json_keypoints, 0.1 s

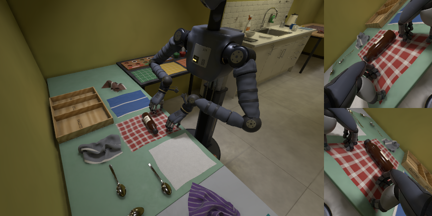R 358 -103 16, 0 0 -100, 98 21 0, 42, tips 15 18 124, 21 75 125, 4 75 125, -13 76 122, -27 78 109. L 367 86 16, 0 0 -100, -95 30 0, 42, tips 15 -18 124, 21 -75 125, 4 -75 125, -12 -76 122, -28 -78 110. Base. Camera 860 634 732, -47 -64 -61, -82 58 2
{"right": {"points": [357.7, -102.8, 136.0, 327.6, -109.8, 16.0, 387.9, -96.6, 16.0], "thumb": [14.7, 18.4, 124.5], "index": [21.1, 74.8, 125.1], "middle": [4.1, 75.4, 125.1], "ring": [-12.8, 76.0, 122.0], "little": [-27.3, 78.3, 109.4]}, "left": {"points": [367.0, 86.6, 135.9, 337.5, 95.6, 15.9, 396.4, 77.0, 15.9], "thumb": [15.0, -18.5, 124.4], "index": [21.0, -75.4, 125.4], "middle": [4.1, -75.1, 125.0], "ring": [-12.4, -76.3, 121.7], "little": [-27.5, -77.7, 109.6]}, "base": [0.0, 0.0, 0.000]}

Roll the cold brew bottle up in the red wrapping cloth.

{"right": {"points": [356.8, -102.7, 133.0, 326.6, -109.7, 13.0, 387.0, -96.4, 13.0], "thumb": [15.1, 17.8, 125.0], "index": [21.0, 74.6, 125.3], "middle": [4.1, 75.0, 125.3], "ring": [-12.8, 76.5, 122.0], "little": [-27.5, 78.8, 109.7]}, "left": {"points": [367.1, 86.5, 132.4, 337.4, 95.6, 12.4, 396.5, 76.9, 12.4], "thumb": [15.2, -18.4, 124.4], "index": [20.9, -75.9, 125.4], "middle": [4.1, -74.3, 125.1], "little": [-27.5, -77.6, 109.6]}}
